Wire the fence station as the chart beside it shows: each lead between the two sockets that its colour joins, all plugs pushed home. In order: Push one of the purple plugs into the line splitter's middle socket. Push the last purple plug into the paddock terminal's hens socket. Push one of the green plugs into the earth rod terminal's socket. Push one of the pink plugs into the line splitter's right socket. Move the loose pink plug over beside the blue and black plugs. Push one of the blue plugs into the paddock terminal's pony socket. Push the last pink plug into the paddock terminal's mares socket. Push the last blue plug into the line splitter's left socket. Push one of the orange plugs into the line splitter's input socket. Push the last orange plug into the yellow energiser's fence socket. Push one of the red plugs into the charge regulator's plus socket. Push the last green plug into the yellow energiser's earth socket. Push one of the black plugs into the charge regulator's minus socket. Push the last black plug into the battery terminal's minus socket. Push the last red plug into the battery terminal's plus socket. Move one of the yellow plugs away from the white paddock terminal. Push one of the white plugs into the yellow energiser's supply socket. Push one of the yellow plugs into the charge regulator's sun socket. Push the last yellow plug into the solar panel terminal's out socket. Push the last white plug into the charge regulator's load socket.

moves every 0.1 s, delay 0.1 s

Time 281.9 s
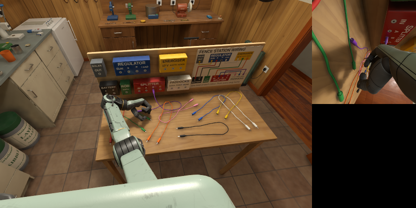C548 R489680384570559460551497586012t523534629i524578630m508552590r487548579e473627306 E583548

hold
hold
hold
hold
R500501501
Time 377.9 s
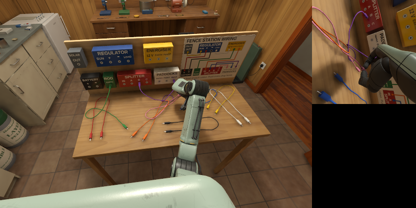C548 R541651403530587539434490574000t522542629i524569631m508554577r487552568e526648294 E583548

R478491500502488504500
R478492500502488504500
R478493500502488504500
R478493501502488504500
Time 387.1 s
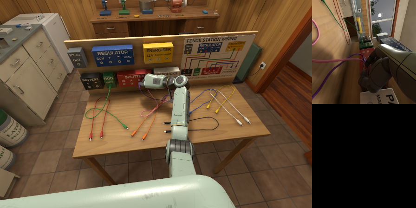C548 R486648424465565567409461490000t523541628i525567630m508554576r487551568e522636308 E583548

R500499503
hold
hold
hold
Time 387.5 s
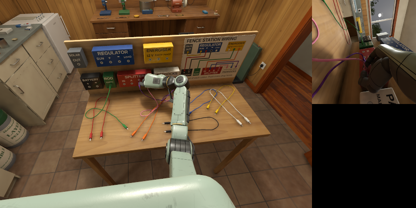C548 R486649424465565567409461490000t523541628i525567630m508554576r487551568e522636308 E583548

Rt501511496i502489494
Rt501514494i503486492
R500499503t502515493
R500499504t502516493i503485491
R500498504
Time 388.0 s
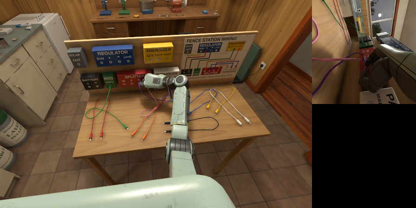C548 R486649425465565567409461490000t523542628i525566630m508554576r487551568e522635309 E583548

R500498504
R500499505
R499499506
R499498507
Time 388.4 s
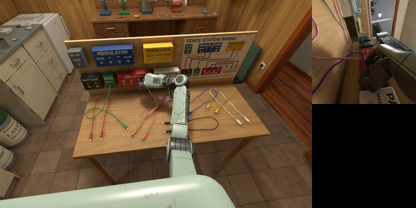C548 R486649426465565567409461490000t523543627i526566630m508554576r487551568e522635310 E583548

R499498507
R499498508
R499499509
R499499509
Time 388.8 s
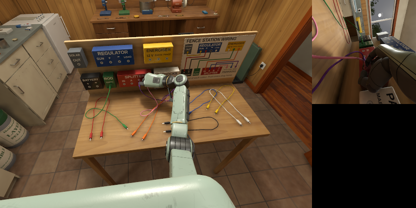C548 R486649426465565567409461490000t524542627i526566629m508554576r487551568e521634311 E583548

R499498509
hold
hold
hold
R500498505
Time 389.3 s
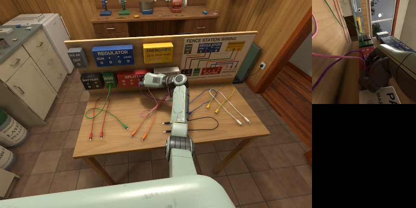C548 R486649427465565568409461490000t523542627i526566629m508554576r487551567e521633311 E583548

R500499503
R500499501
R501499500
R501499498
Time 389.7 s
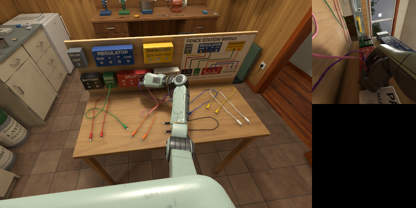C548 R486649427465565568409461490000t523542627i526566630m508554576r487551567e521634310 E583548

R500498497
R500498496
hold
R501499496
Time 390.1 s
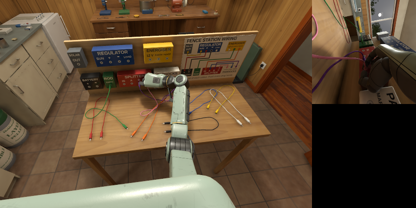C548 R486649426465565567409461490000t522543628i526566631m508554576r487551567e521634309 E583548

hold
hold
R500498496
Rt503511495i502488493
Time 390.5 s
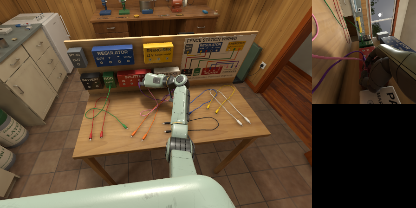C548 R486649425465565567409461490000t521543628i526566631m508554576r487551567e522634309 E583548

R500498497t501504498i500496498
R500498498t500499500i499500500
R500498499i497502500
Rt500499500
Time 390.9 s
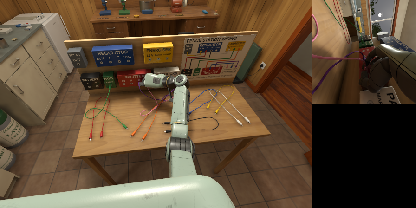C548 R486649425465565567409461490000t521541628i527567632m508554576r487551567e522634309 E583548

R500499500i499501499
Rt500497499i499503499
Rt501493500i499509499m500499504r500499503
Rt501490502i498511499m500500507r500497507
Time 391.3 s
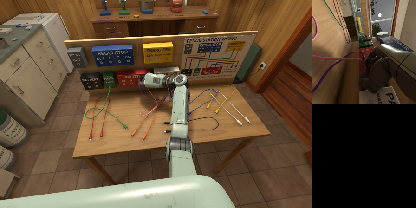C548 R486648426465565567409461490004t521539628i525570631m508554576r487551568e522634309 E583548

Rt501495501i499506500m500500507r500497508
Rt501500500i499501500m500500507r500499507
Rt500503499m500499506r500500505
R501497498m500499505
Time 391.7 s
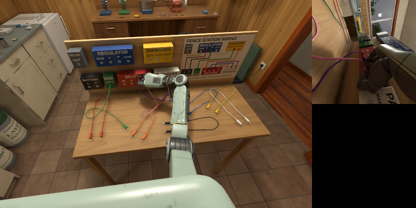C548 R486648426465565567409461490013t523533629i524578630m508553586r487548577e522634309 E583548

R503492495r500500502
R507488490t500501500
R510485484499501500500
R515484476497504500500
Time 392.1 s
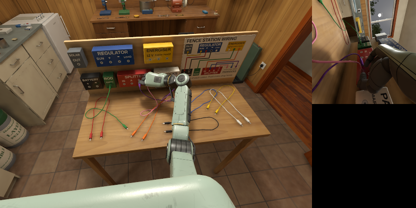C548 R488645422465565567408461491011t522535628i524578630m508552589r487548579e522636308 E583548

R521486470494507500500
R525491472492509499500
R528495477490510499500
R531499483489511500500
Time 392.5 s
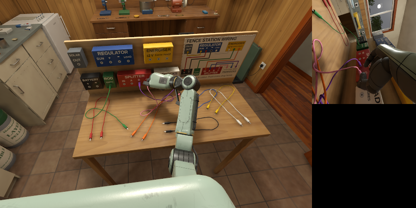C548 R498640410473572564408461505010t522535629i524578630m508552589r487548579e524643301 E583548

R533502488489512500500
R534502491489512500500
R534503492490512499500
R534504494490511499500
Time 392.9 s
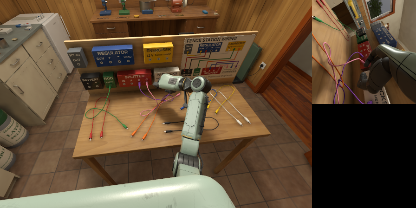C548 R513641403484581556411464528010t522535629i524578630m508552589r487548579e529645297 E583548

R534505496489511499500
R533505497489512499500
R532506498490512499500
R530507499490512499500
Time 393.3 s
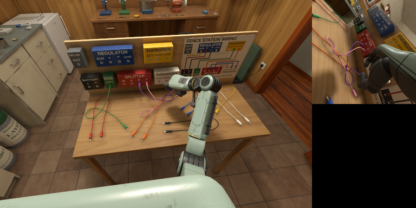C548 R528643400493590544418470548010t522535629i524578630m508552589r487548579e533643297 E583548

R529508501489512499500
R526510504489511499500
R523512507490511499500
R522517512490512499500
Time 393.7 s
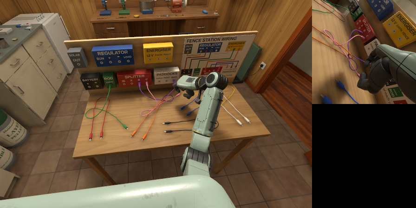C548 R541648400500596529427480566010t522535629i524578630m508552589r487548579e537640300 E583548

R520522516490512498500
R516524519491511498500
R512524520492510499500
R509521518494508499500
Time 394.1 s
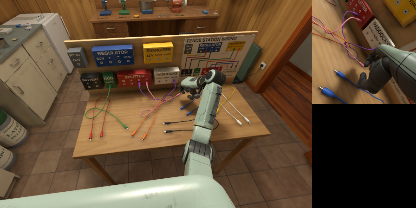C548 R549658406505599514440492580010t522535629i524578630m508552589r487548579e538634305 E583548

R506516515496506499500
R503511510498504499500
R501506506499502499500
hold
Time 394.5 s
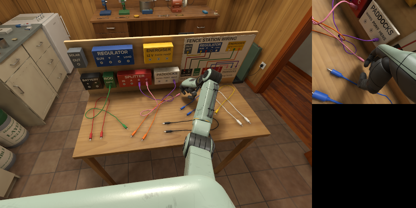C548 R552664411506600506447498585010t522535629i524578630m508552589r487548579e539629310 E583548

R500500501
hold
hold
R500500500500501501500t500498500i499502500
R500500501499502502500
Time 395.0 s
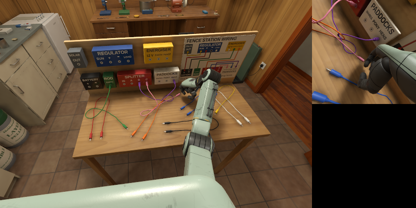C548 R552665412506600506447498585010t522535629i524578630m508552589r487548579e539628310 E583548

R500500503499503503500
R500500504498504505500
R500501505497505507500
R500501507497506508500
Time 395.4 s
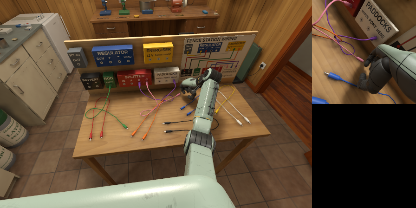C548 R551665413500600503452497588013t522534629i523580630m508552589r487548579e540627311 E583548

R500501508496506509500
R499502507496507510500
R498502507497507510500
R498502507497507509500
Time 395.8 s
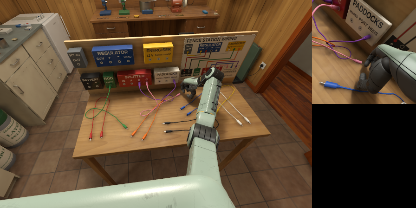C548 R550666416486599498462496592013t522534629i523580630m508552589r487548579e542620314 E583548

R498502508496507509500
R497503508496507509500
R496504508496507509500
R494506508497507509500
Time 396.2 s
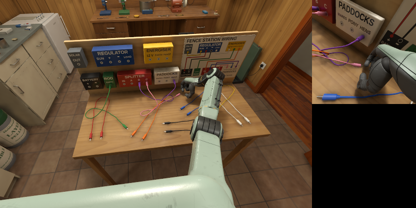C548 R547666419471596494472497596013t522534629i523580630m508552589r487548579e545613318 E583548

R492507508498506507500
R490508507498505505500
R488508505
R488508503
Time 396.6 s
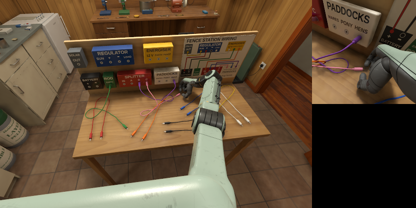C548 R543669423461592493480499598013t522533629i523580630m508552589r487548579e545606321 E583548

R489508501
R492507500
R495507500
R497506500
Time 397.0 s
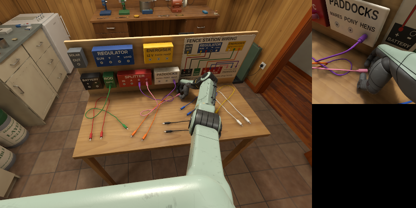C548 R539673423461592493480499598013t522534629i523580630m508552589r487548579e543608321 E583548

R498504500
R498503499
hold
Rt500499501
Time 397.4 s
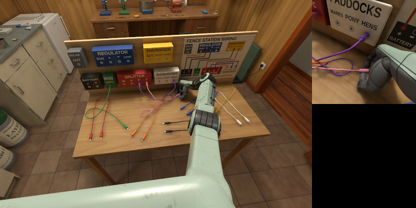C548 R538674424462592494480498598013t522534628i523580630m508552589r487548579e542608322 E583548

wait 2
Rt500503501i500497500
Rt500504500i501495500
hold
Rt500503500i501495500
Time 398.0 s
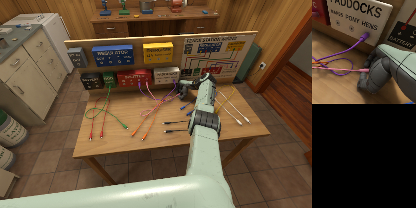C548 R538674423462592494480499598009t523536628i524576630m508552589r487548579e542608322 E583548

Ri500495500
R500502500i500495500
Rt499502501i500495500
Rt499503500i500495500
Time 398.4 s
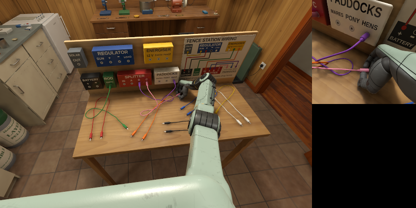C548 R538674423462592494480499598004t523538628i524570630m508552589r487548579e542608322 E583548

Ri500495500
Rt499500500i500499499
Rt500502499i501498498m500500497r500500498
R500502499t500505498i501496497m500500496r500500496
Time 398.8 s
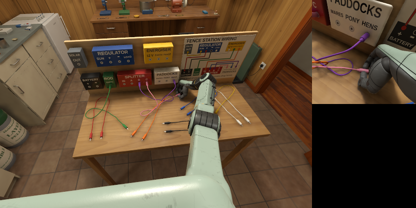C548 R538674424462592494480498598002t523539628i524568631m508552589r487548579e542608322 E583548

R500500498t500506498i501495497
R500497496m500500496r500500496
R501495492i501495499m500500496r500500497
R502493487500500501500t500503499i500497500m500500496r500500497
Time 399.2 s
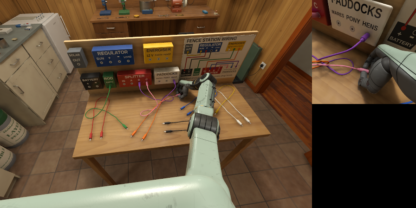C548 R538673422462592494480499598000t522540628i525567629m508552584r487549574e542611320 E583548

R503493482m500500496r500501497
R503495479t501504498i501496498m500500496r500501497
R502496477t501505498m500500497r500501497
R501496475t501506498i501495497m500501497r500501497
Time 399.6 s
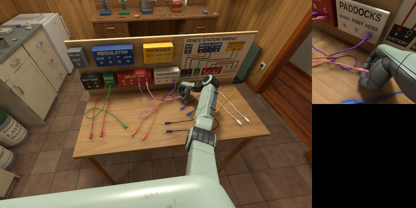C548 R539670414461592494481498598000t523540628i525567631m508552579r487550571e541623313 E583548

R500496475499501500500i501494497
R498497475t501507497r500502498
R496498475499501501500m500501499
R495498476499501501500t501508497i501493497
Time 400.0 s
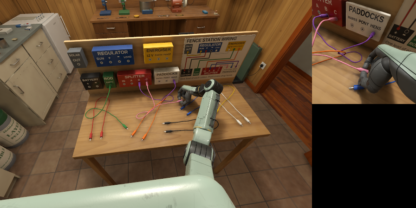C548 R538669403462592495482498598000t523541628i525566630m508553576r487551567e539635304 E583548

R493499477499501501500t500508497
R491500477499501500500
R489501477499501500500
R488502478500501501500
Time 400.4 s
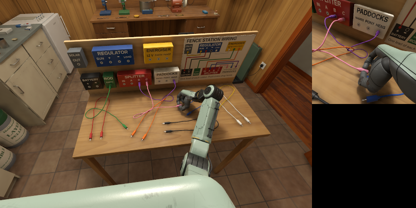C548 R535669393461592496485498599000t523541629i525566631m508554576r487552567e536644295 E583548

R488503479500501501500
R488504481499501500500
R489505485499501500500
R491506488
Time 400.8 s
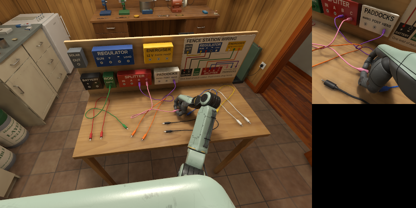C548 R529670384461592497487498599000t523541629i525566631m508554576r487552567e532651287 E583548

R493507491499501501500t501507497
R495507494t501505498i500496498
R497505497500500500500t501504499i500497499m500500501r500500501
R498503498m500499502r500499502
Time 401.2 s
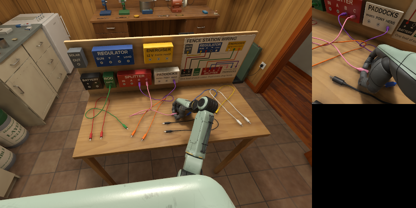C548 R526673381460592497488499599000t523541629i525566631m508554576r487552567e530654283 E583548

R499501499t500504498
Rm500499502
hold
hold
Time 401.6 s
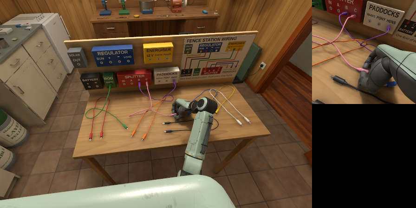C548 R526673381461592497488499599000t523541629i525567631m508553578r487551569e529655282 E583548

Rt500502499i500498499
Rt500501500i500499500
Rt500499500i500501500
hold
Rt500499500i500501500
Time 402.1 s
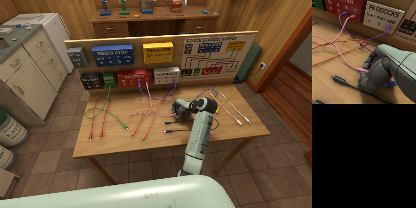C548 R526673381461592497488499599001t523540629i524567632m508553578r487551569e529655282 E583548

Rt500499500i500501500
Rt500496500i499504500
Rt500493501i499510499m500499504r500499504
Rt499494500i499508499m500500507r500499506
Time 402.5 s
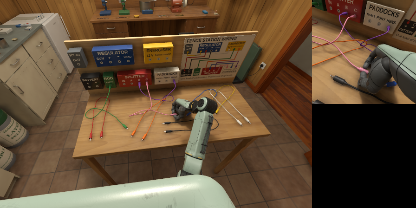C548 R526673381461592497488499599004t523538629i524570632m508553578r487551569e529655282 E583548

Rt499498499m500500507r500498508
Rt500501499m500500506
Rt500503500m500500504r500499504
Rt500502500r500500503
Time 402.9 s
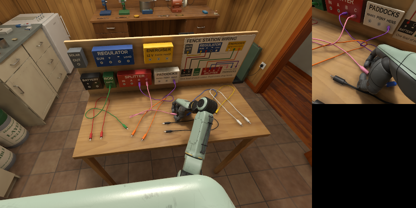C548 R526673381461592497488499599012t522534629i523578631m508552587r487549577e529655282 E583548

R500498500r500500502
R500497500m500500501
R500497500
hold
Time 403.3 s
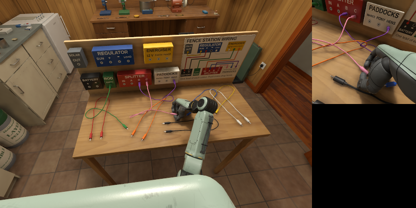C548 R526673381461592497488499599010t522536629i523578631m508552589r487548580e529654282 E583548

hold
R500498498
R501494497
R502487498
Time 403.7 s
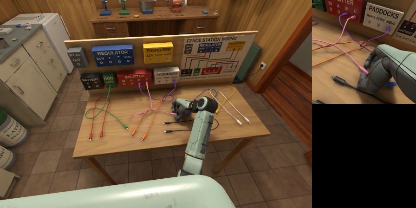C548 R526672380461592497488499599010t522536629i523578631m508552589r487548580e529654282 E583548

R505482500
R513485503500495500500
R520491505499489501500
R523495505499486501500
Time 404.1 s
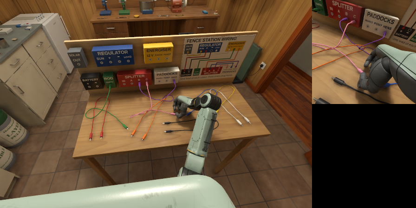C548 R529666380461592496485498599010t522536629i523578631m508552589r487548580e532652286 E583548

R523497505500485501500
R522498504500485501500
R523499503499486501500
R522501503499487501500
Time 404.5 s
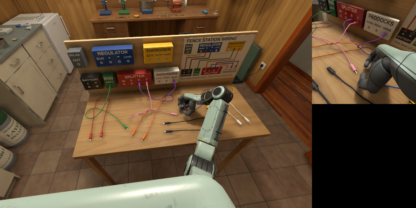C548 R539664381461591486464499593010t522536629i523578631m508552589r487548580e541643294 E583548

R520502502500488500500
R516503501500490500500
R512502500500493500500
R508502499500496500500
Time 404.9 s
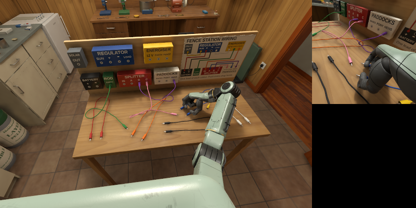C548 R548665381463590478447499585010t522536629i523578631m508552589r487548580e548633301 E583548

R505502499500497500500
hold
R501499501
hold
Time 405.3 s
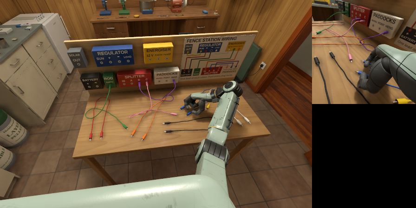C548 R551666381464590476443499582010t522536629i523578631m508552589r487548580e550630303 E583548

hold
R499502500
R499505500
R499510500499499501500
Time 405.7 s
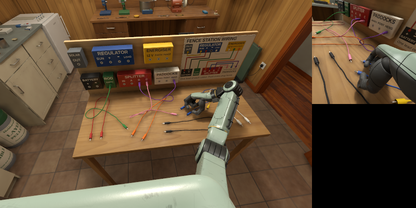C548 R551666381464590476443499582010t522536629i523578631m508552589r487548580e550630303 E583548

R499513501
R499513502499499501500
R499513501499499501500
R500510501
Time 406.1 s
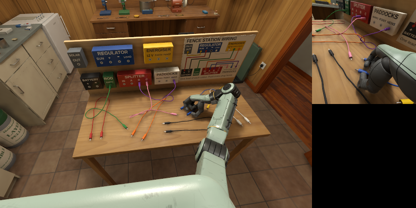C548 R551671382463589474442499581010t522536629i523578631m508552589r487548580e550629303 E583548

R500506501
R500504500500500500500
hold
hold
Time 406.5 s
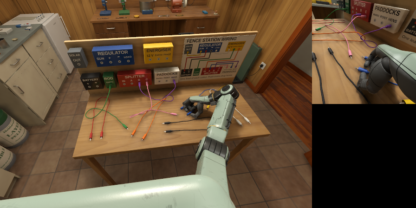C548 R551674382463589474441499581010t523536628i523577630m508552589r487548580e551628305 E583548

Ri500499501
Rt499504501i500496501
hold
Ri500495500
